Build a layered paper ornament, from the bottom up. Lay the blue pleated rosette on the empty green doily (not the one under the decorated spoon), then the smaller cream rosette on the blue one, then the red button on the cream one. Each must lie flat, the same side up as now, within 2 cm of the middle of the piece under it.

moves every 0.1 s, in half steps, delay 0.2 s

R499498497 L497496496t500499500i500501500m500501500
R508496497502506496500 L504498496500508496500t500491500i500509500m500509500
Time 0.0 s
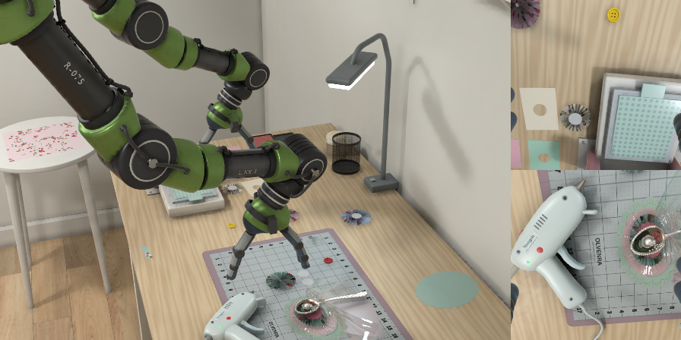C528 R497713550500600500596500527126t500425646i512574647m488574647e446627510 L474713673500600500404500473126t500575645i512426647m488426647e432611632

R522494500505514491500 L519500494498518490500t500488500i500512500m500512500
R545490500509528487500 L537502489496536482500t500489500i500511500m500511500
R566486498514542480500 L554504487494552477500t500489500i500511500m500511500
R586478494516552477500 L564504483494566472500t500489500i500511500m500511500
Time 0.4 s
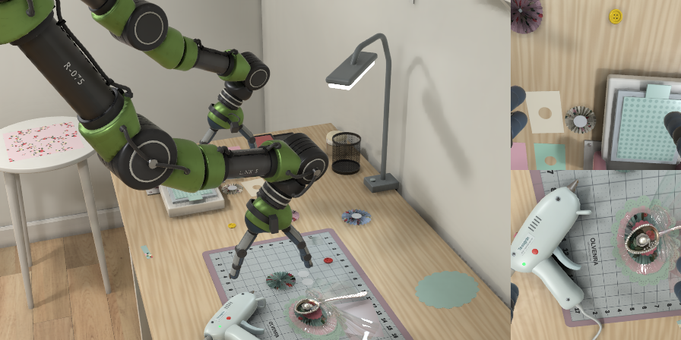C528 R501712551504600502598496521126t500425646i512574647m488574647e447627509 L477713672504600499402504481108t500564646i512438647m488438647e433612632

R595472490520560474500 L569502479495576470500t500489500i500511500m500511500
R599466485520564474500 L570500477497582471500t500497500i500499500m500499500
R599462481522566475500 L566498475497586474500t500493500i500505500m500505500
R599456476522568478500 L560496474500588478500t500497500i500504500m500504500
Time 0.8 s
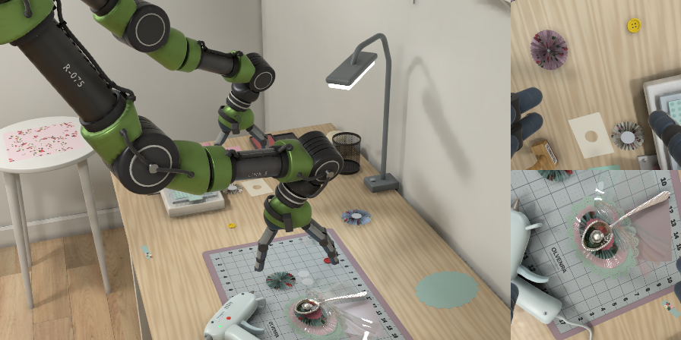C528 R516708550518598508598483489126t500425646i512574647m488574647e448628505 L488714670517598490404519519086t500552646i512448647m488448647e433612629

R598452471523568480500 L557494475501588480500t500496500i500504500m500504500
R596448466525568481500 L553494475504590484500t500499500
R594446460527568482500 L550492476507590486500t500489499i500507500m500507500
R590444456528570485500 L545492478510592489500t500499500i500502500m500502500
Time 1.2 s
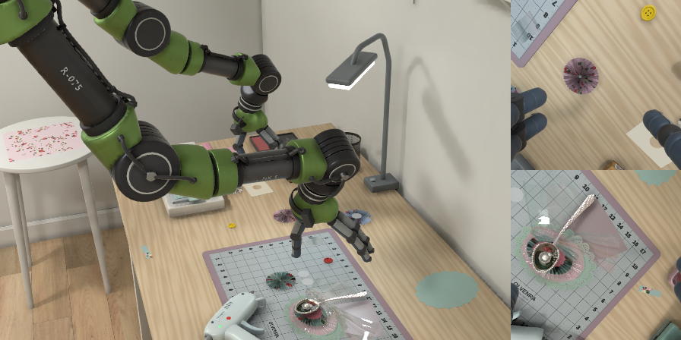C528 R534700545534594510581476447126t500425646i512574647m488574647e449628501 L499714665521596479431529566079t500548646i512452647m488452647e435613626

R588440450530570486500 L541492481513592491500t500493500i500506500m500506500
R583436446530568489500 L540490482517592493500t500504500i500499500m500499500
R582432440532568489500 L539490486518592496500
R577430436534566490500 L537488489521592497500
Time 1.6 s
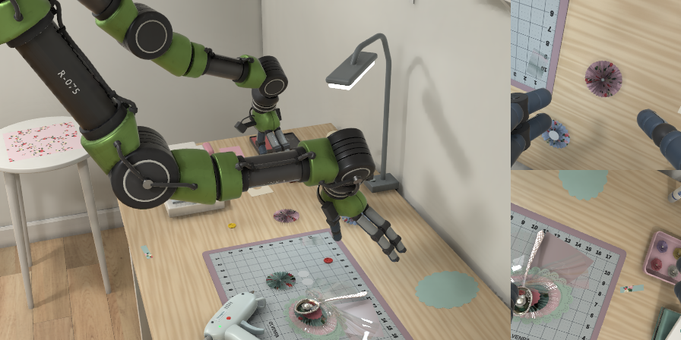C528 R547692539543590510557481420126t500425646i512574647m488574647e450629497 L506713663515596477468527591069t500543646i512456647m488456647e436614623

R575428432537566489500 L537488494525590499500
R568428431539564490500 L538486497529588501500
R563428429539562493500 L541484498531586500500
R553432435537554494500 L538482501530576502500
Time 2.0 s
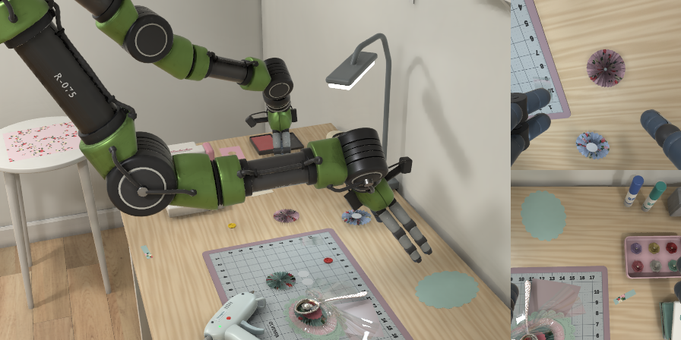C528 R560681529551586509524497403126t500425646i512574647m488574647e450629492 L512712662505599484518515597075t500547646i512454647m488454647e437614619

R541442445531544496500 L530484502526564502500
R527460460522530496500 L521486502520544501500
R514476478
R505488491505508498500
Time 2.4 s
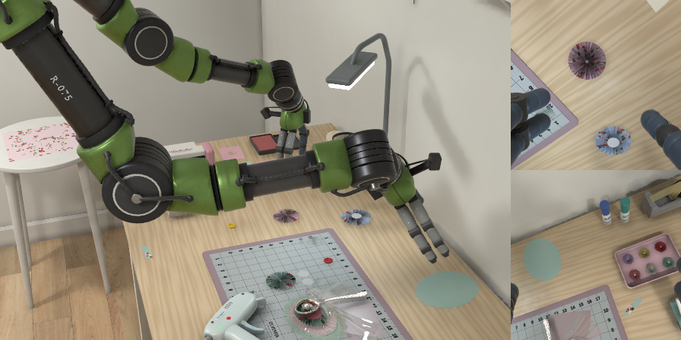C528 R568671519556582511496516401126t500425646i512574647m488574647e449629489 L518710662500600499554501584075t500547646i512454647m488454647e437615617

hold
hold
hold
hold
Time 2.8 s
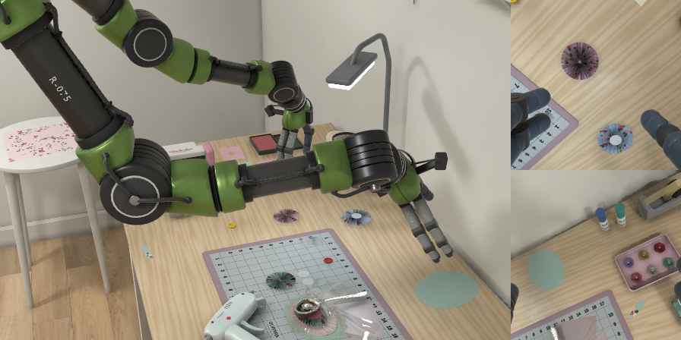C528 R568670518556582511494517402126t500425646i512574647m488574647e449629489 L518709662500600500556500583075t500547646i512454647m488454647e437615617

hold
L495496497
R496498498 L493494496
hold
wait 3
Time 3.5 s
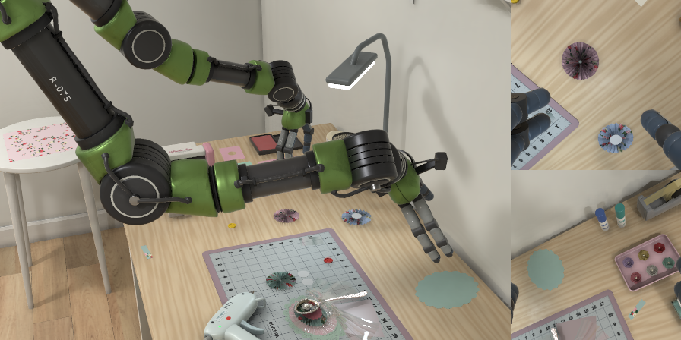C528 R568670518556582511494517402126t500425646i512574647m488574647e449630489 L518709662500600500556500583075t500547646i512454647m488454647e436616616

R497496501
hold
Le504502502
hold
Re504510500 L496496500e498514499
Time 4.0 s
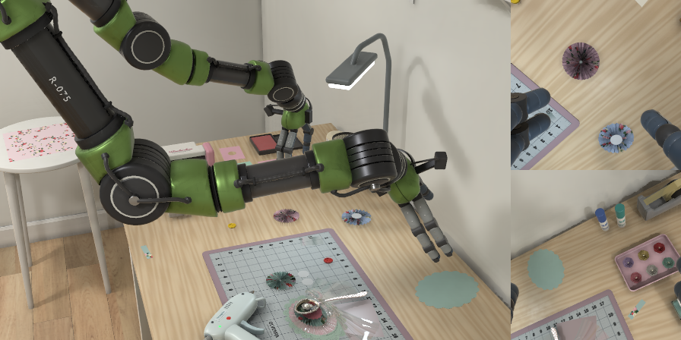C528 R568670518556582511494517402126t500425646i512574647m488574647e449630489 L518709662500600500556500583075t500547646i512454647m488454647e436616616

Re504514500 Le496520498
Re506518501 Le495526497
Re506520501 Le495528497
Re506522501 Le495530497
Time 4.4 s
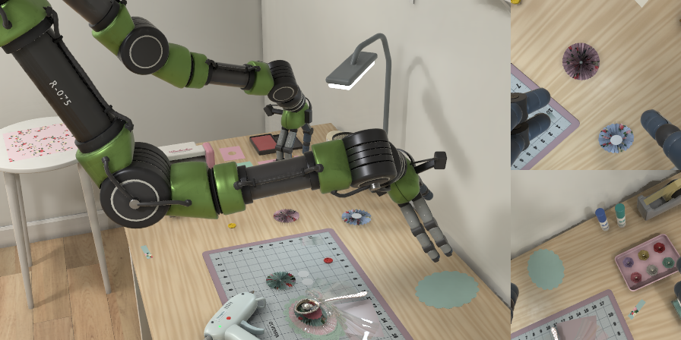C528 R568670518556582511494517402126t500425646i512574647m488574647e449632489 L518709662500600500556500583075t500547646i512454647m488454647e434620615

Re506524501 Le493532496
Re506526501 Le493536496
Re508530502 Le493538496
Re509532500 Le493542496
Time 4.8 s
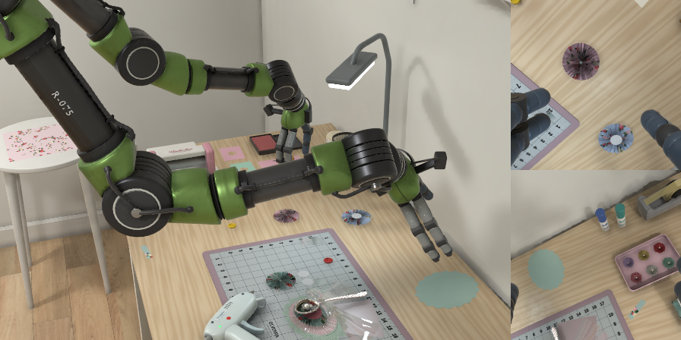C528 R568670518556582511494517402126t500425646i512574647m488574647e449636489 L518709662500600500556500583075t500547646i512454647m488454647e432626615

Re511534501 L498498499e495544497
R498496499e511536501 Le495546497
Re511538501 Le496548498
Re513540502 Le496550498
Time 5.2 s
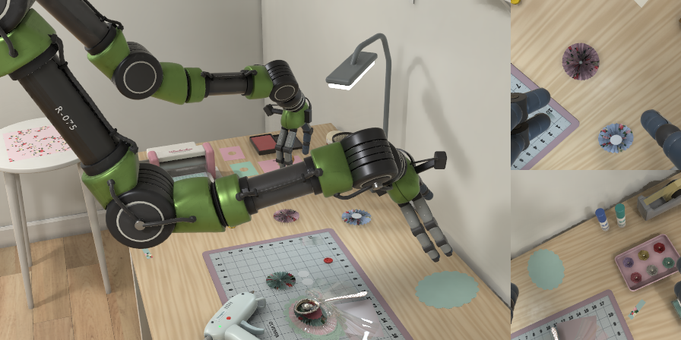C528 R568670518556582511494517402126t500425646i512574647m488574647e450641489 L518709662500600500556500583075t500547646i512454647m488454647e430633614

Re513542500 Le496552498
Re515544501 Le498554499
Re517544502 Le498554499
Re517546502 L498496499e500554500
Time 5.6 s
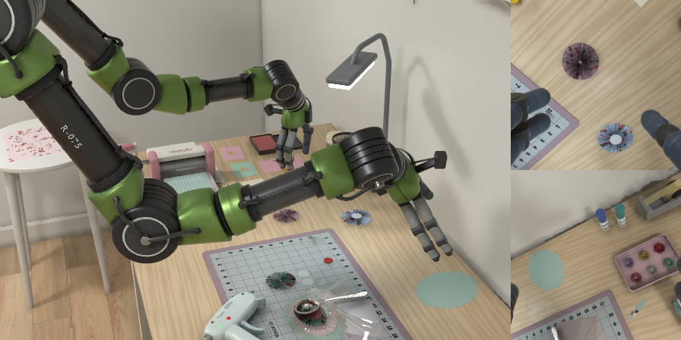C528 R568670518556582511494517402126t500425646i512574647m488574647e452648489 L518709662500600500556500583075t500547646i512454647m488454647e429642613

Re519546503 Le502554501
Re520546501 Le504554502
Re521546502 Le505554503
Re521546502 Le505554503
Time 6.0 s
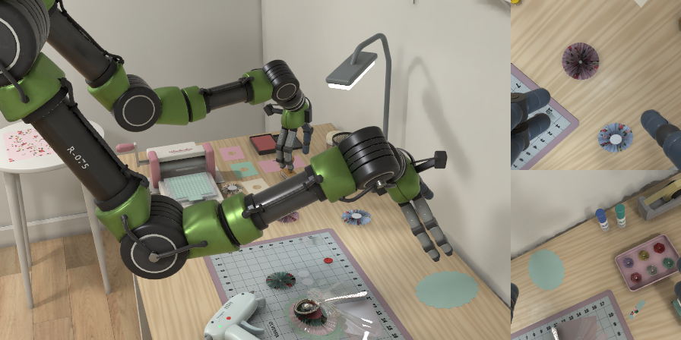C528 R568670518556582511494517402126t500425646i512574647m488574647e454656489 L518709662500600500556500583075t500547646i512454647m488454647e428651613

Re523544503 Le507552504
Re523544503 Le509550505
Re523542503 Le509550505
Re526542502 Le511548505
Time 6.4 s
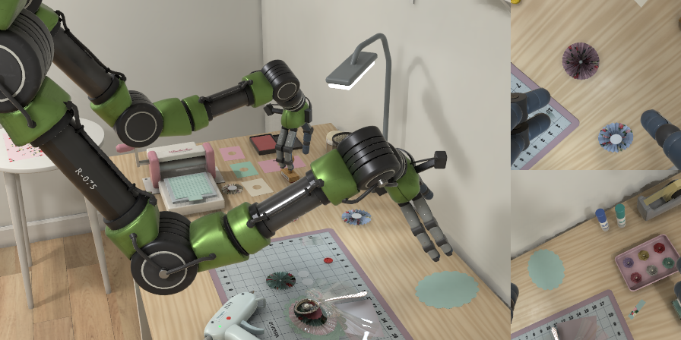C528 R568670518556582511494517402126t500425646i512574647m488574647e457663489 L518708662500600500556500583075t500547646i512454647m488454647e428660613

Re526540502 Le511548505
Re526540502 Le512546506
Re526538502 Le512546506
Re526538502 Le512546506
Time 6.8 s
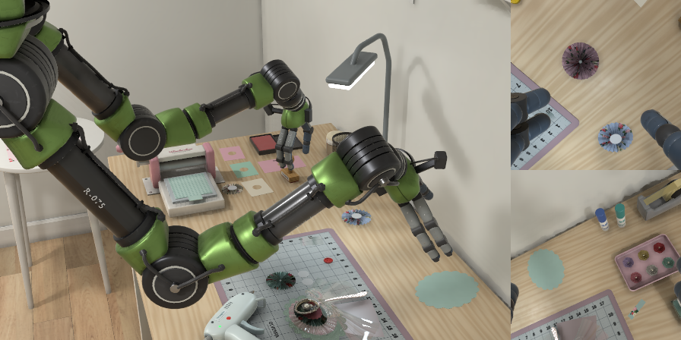C528 R568669518556582511494517402126t500425646i512574647m488574647e461670489 L518708662500600500556500583075t500547646i512454647m488454647e430668613

Re528536503 Le514544507
Re528536503 Le514544507
Re528536503 Le516542508
Re528534503 Le516542508
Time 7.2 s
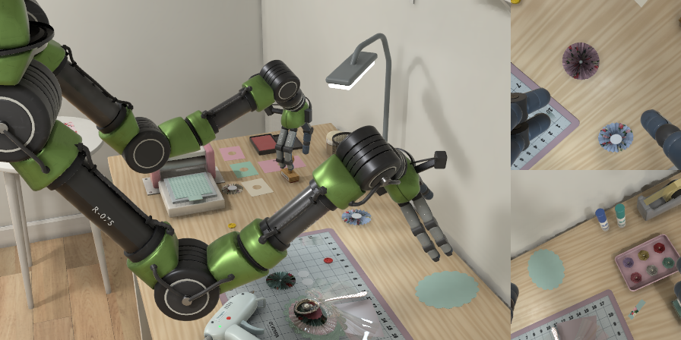C528 R568670518556582511494517402126t500425646i512574647m488574647e465676490 L518708662500600500556500583075t500547646i512454647m488454647e431676614

Re528534503 Le516542508
Re529532504 Le518540509
Re529532504 Le519540507
Re530530502 Le521540508
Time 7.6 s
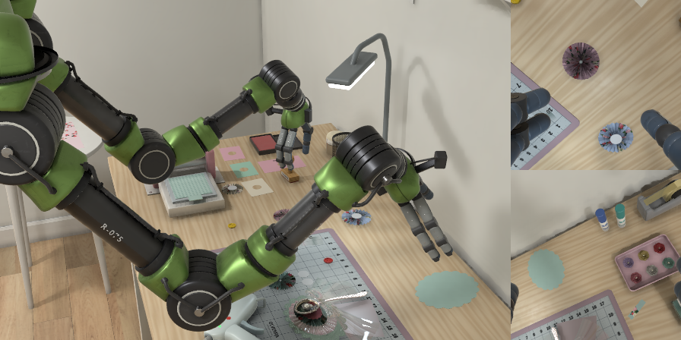C528 R568670518556582511494517402126t500425646i512574647m488574647e469682490 L518708662500600500556500583075t500547646i512454647m488454647e433683615

R498500499e530530502 L498500499e521540508
Re530530502 Le521538508
Re529528504 Le521538508
Re529528504 Le521536508
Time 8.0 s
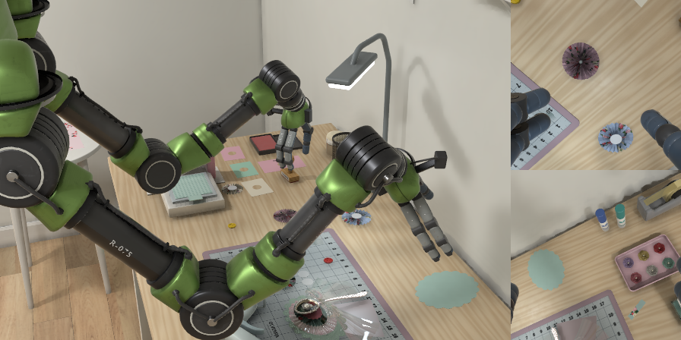C528 R568670518556582511494517402126t500425646i512574647m488574647e474687490 L518708662500600500556500583075t500547646i512454647m488454647e436690616

Re529526504 Le522536509
Re529526504 Le522534509
Re528524503 Le522534509
Re526520502 Le520528510
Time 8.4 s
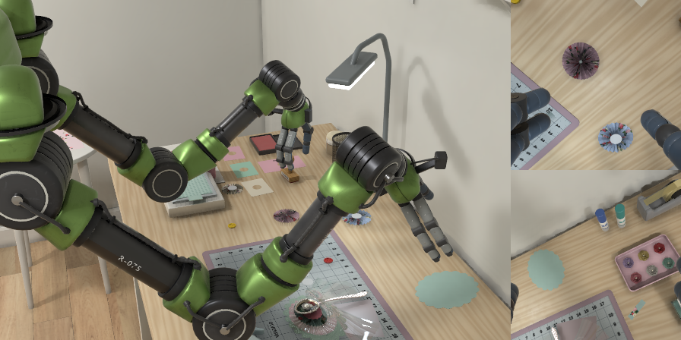C528 R568670518556582511494517402126t500425646i512574647m488574647e479692491 L518709662500600500556500583075t500547646i512454647m488454647e439696618

Re523518503 Le518526509
Re519516503 Le516522508
Re517514502 Le514520507
Re515512501 Le512518506
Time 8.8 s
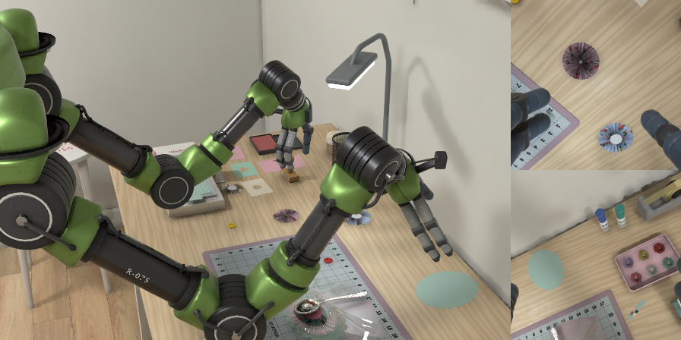C528 R568670518556582511494517402126t500425646i512574647m488574647e483695491 L518708662500600500556500583075t500547646i512454647m488454647e442701619

R496500498e514512503 L498500499e512516506
Re513510502 Le511514505
Re511510501 Le509512505
R498500499
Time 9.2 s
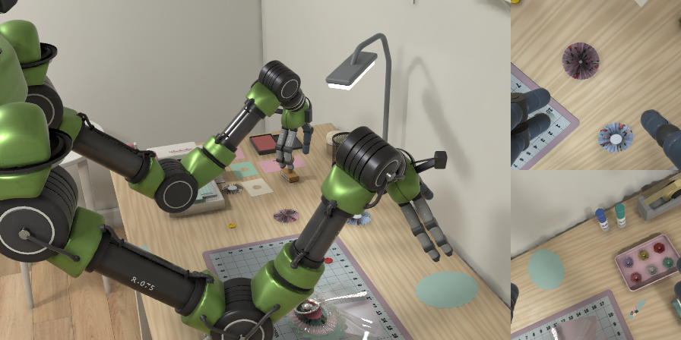C528 R568670518556582511494517402126t500425646i512574647m488574647e485697491 L518708662500600500556500583075t500547646i512454647m488454647e444704620

Re508506502 L497500501e507508504
Le507508504
hold
L498500499
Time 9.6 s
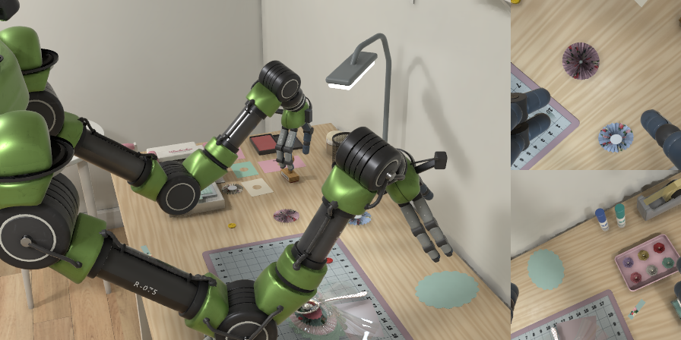C528 R568670518556582511494517402126t500425646i512574647m488574647e486698491 L518709662500600500556500583075t500547646i512454647m488454647e445705620

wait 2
L498498499
Re504502502 Le504502502
R498498499e506504501 Le507504504
Re510506503 Le509510505
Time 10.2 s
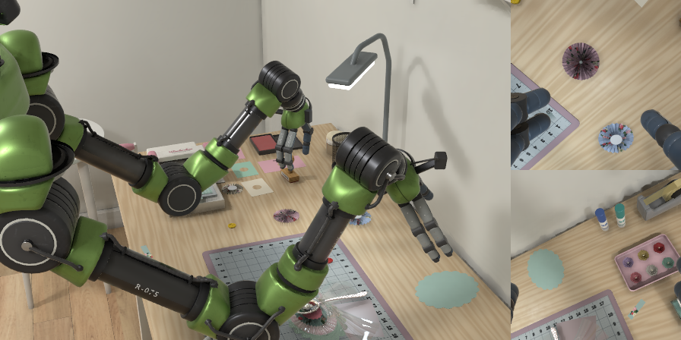C528 R568670518556582511494517402126t500425646i512574647m488574647e487698491 L518709662500600500556500583075t500547646i512454647m488454647e445706620

Re513506502 Le511512505
Re516508504 Le514514507
Re519510503 Le517518506
R497496501e521512504 Le521520508
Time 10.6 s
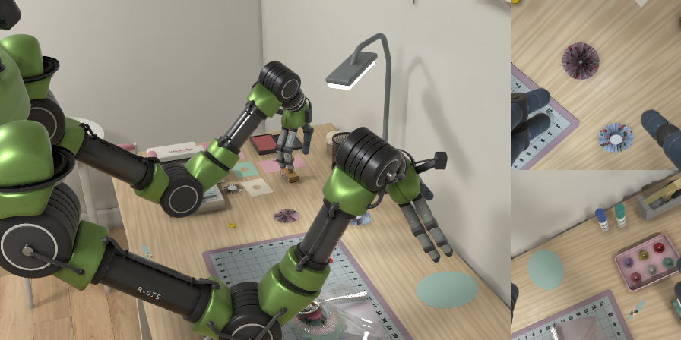C528 R568670518556582511494517402126t500425646i512574647m488574647e489699491 L518709662500600500556500583075t500547646i512454647m488454647e447708621

Re523512503 L498496499e521522508
Re523512503 Le522522509
Re523512503 Le522522509
Re521512502 Le522522509
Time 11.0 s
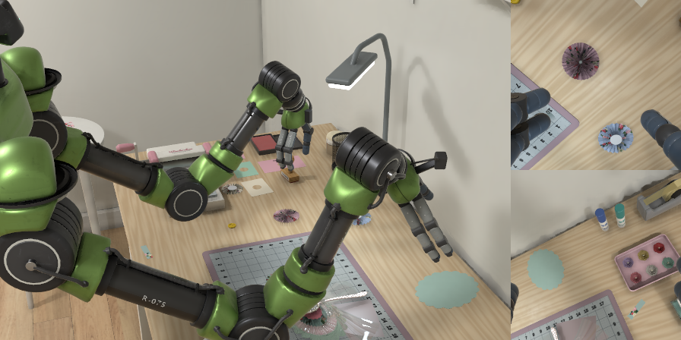C528 R568670518556582511494517402126t500425646i512574647m488574647e492701492 L518709662500600500556500583075t500547646i512454647m488454647e450711622

Re521512502 Le522520509
Re521512502 Le522520509
Re520512501 Le521520511
R496500498e519512503 L498500499e520518510
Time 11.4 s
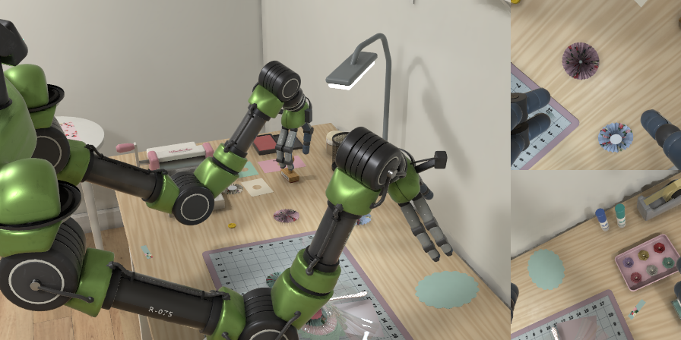C528 R568670518556582511494517402126t500425646i512574647m488574647e496703492 L518708662500600500556500583075t500547646i512454647m488454647e453715624

Re515510501 Le518516509
Re513508502 Le514514507
Re511508501 Le512512506
Re508506502 Le511510505
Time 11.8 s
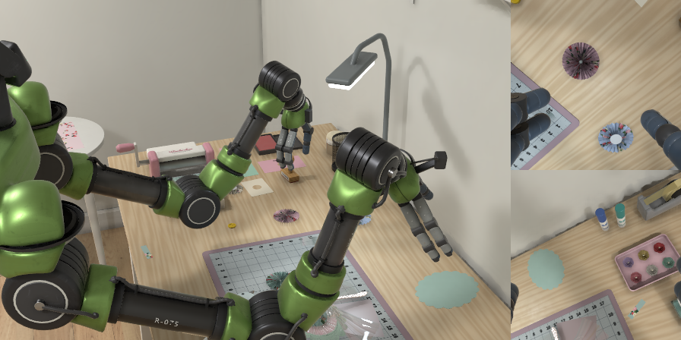C528 R568670518556582511494517402126t500425646i512574647m488574647e499704492 L518709662500600500556500583075t500547646i512454647m488454647e456718625

R498500499
Re504504502 L497500501e505506503
hold
hold
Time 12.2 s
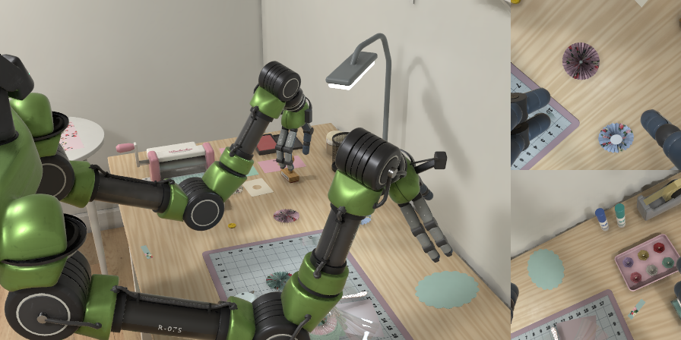C528 R568670518556582511494517402126t500425646i512574647m488574647e500705492 L518709662500600500556500583075t500547646i512454647m488454647e457719626

L498500499
hold
hold
L511516496500502500500
L523536494
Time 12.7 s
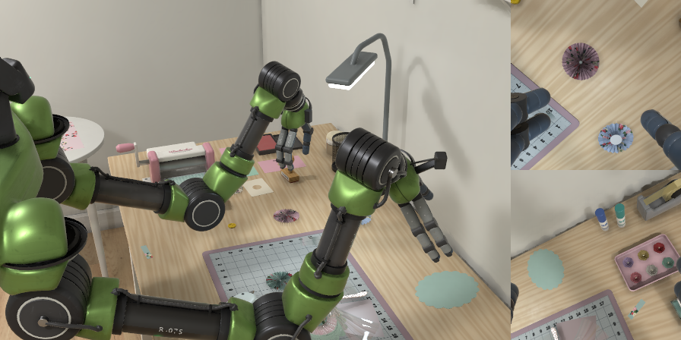C528 R568670518556582511494517402126t500425646i512574647m488574647e500705492 L518709662500600500556500583075t500547646i512454647m488454647e458720626

L543562490500508500500
L558580487500514500500
L573590483500520500500
L581594481501522498500
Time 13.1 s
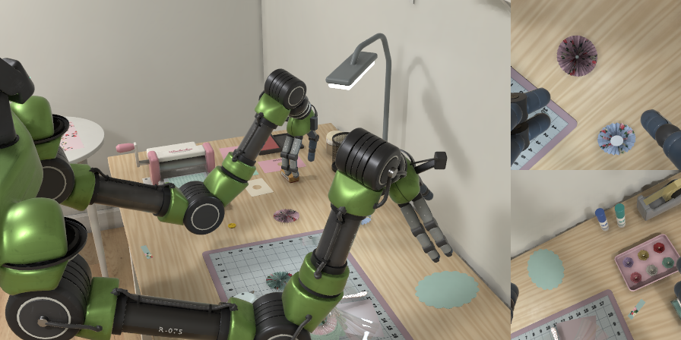C528 R568670518556582511494517402126t500425646i512574647m488574647e500705492 L524717661499600500559500581075t500547646i512454647m488454647e457722624

L592588477499524497500
L601580477499526497500
L606566477499524497500
L604558476501522498500
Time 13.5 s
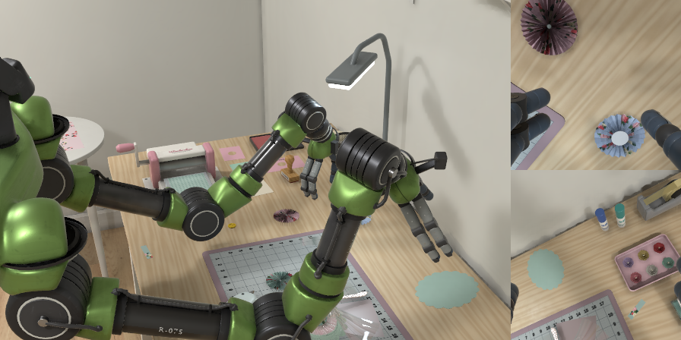C528 R568670518556582511494517402126t500425646i512574647m488574647e500705492 L538731658499600500569501572075t500547646i512454647m488454647e458722620

L584548480
L559540485
L531526491500504496500
L515512496
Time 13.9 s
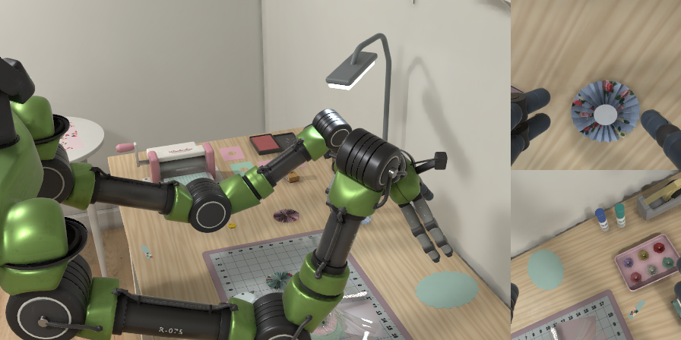C528 R568670518556582511494517402126t500425646i512574647m488574647e500705492 L553740655499600500575501566075t500547646i512454647m488454647e463715618

hold
hold
L498498499500500500500
hold
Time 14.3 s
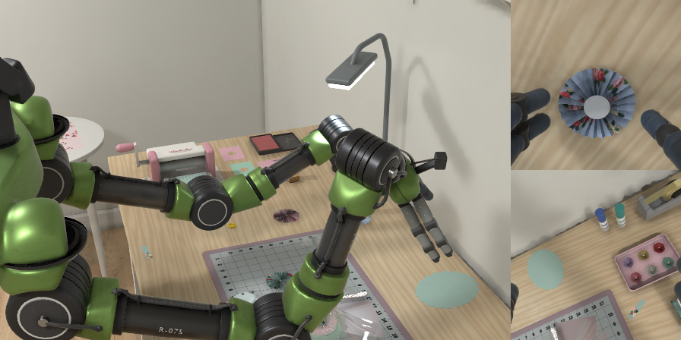C528 R568670518556582511494517402126t500425646i512574647m488574647e500705492 L555742654500600500576500565075t500547646i512454647m488454647e463714618

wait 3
L497498501
hold
L499500502
hold
hold
L497498501
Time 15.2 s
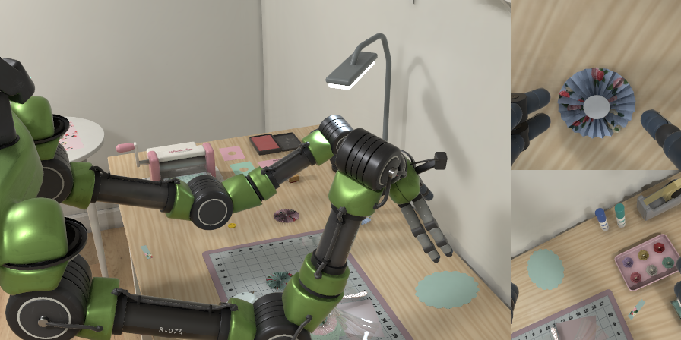C528 R568670518556582511494517402126t500425646i512574647m488574647e500705492 L555742654500600500576500565075t500547646i512454647m488454647e463714618

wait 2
L499506497
L500516496
L500522496
L499520497
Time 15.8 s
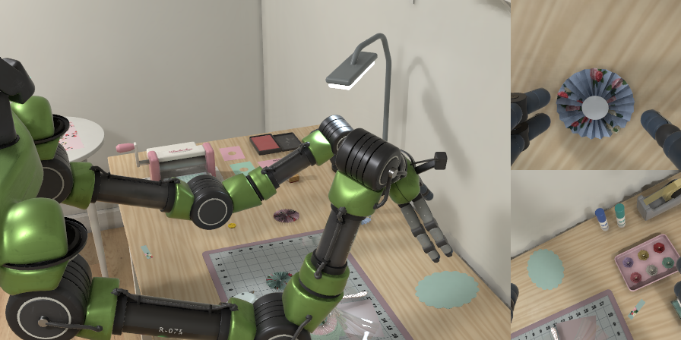C528 R568670518556582511494517402126t500425646i512574647m488574647e500705492 L555743654500600500576500565075t500547646i512454647m488454647e463714618

hold
L498506499
hold
Lt500496500i500503500m500503500
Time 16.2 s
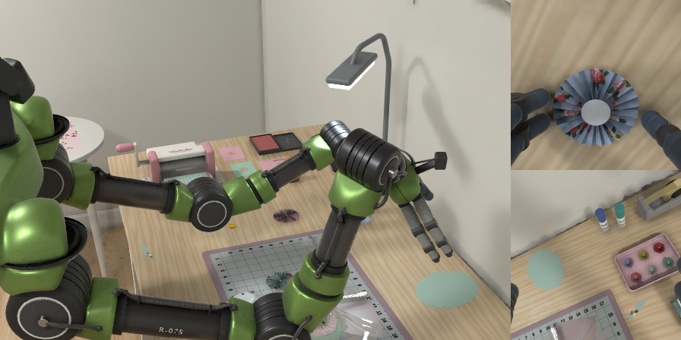C528 R568670518556582511494517402126t500425646i512574647m488574647e500705492 L555746654500600500576500565075t500547646i512454647m488454647e463715618

Lt500495500i500504500m500504500
Lt500495500i500504500m500504500
Lt500495500i500505500m500504500
Lt500495500i500505500m500505500
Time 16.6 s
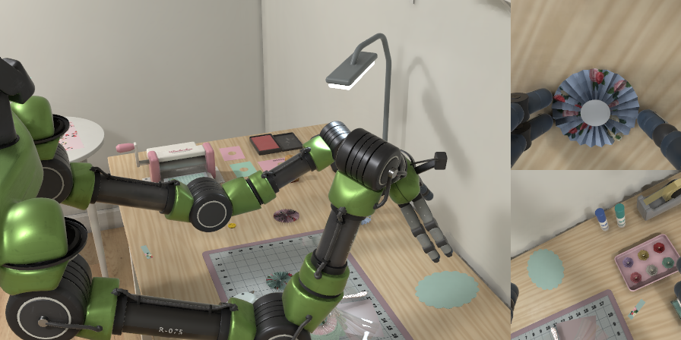C528 R568670518556582511494517402126t500425646i512574647m488574647e500705492 L555746654500600500576500565067t500542646i512458647m488458647e463715618

Lt500499500i500500499m500500499
Lt500495499i500503499m500503499
hold
Lt500494499i500505500m500505500
Lt500494500i500506500m500506500
Lt500493500i500507500m500507500
Lt500493500i500507500m500507500
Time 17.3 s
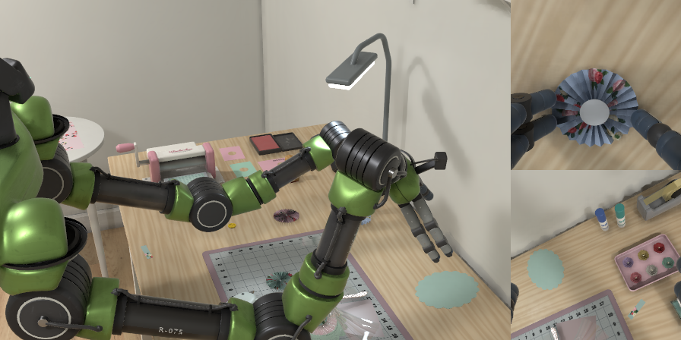C528 R568670518556582511494517402126t500425646i512574647m488574647e500705492 L555746654500600500576500565058t500536645i512461646m488461646e463715618

Lt500492499i500507500m500507500
Lt500491498m500508499
Li500508499m500509499
Lt500490498i500509499
Lt500489498i500510499m500510499
hold
Lt500488497m500511498
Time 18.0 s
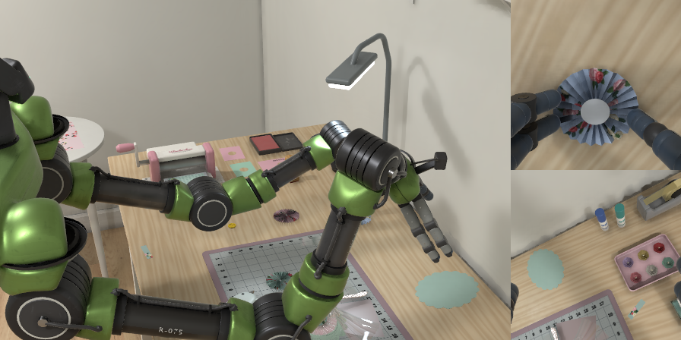C528 R568670518556582511494517402126t500425646i512574647m488574647e500705492 L555745654500600500576500565054t500535645i512463647m488463647e463715618

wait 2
L496490498
L497476496
L504456484501502498500
L513444466502506496500
L525448437502514492500
L540460408502522487500
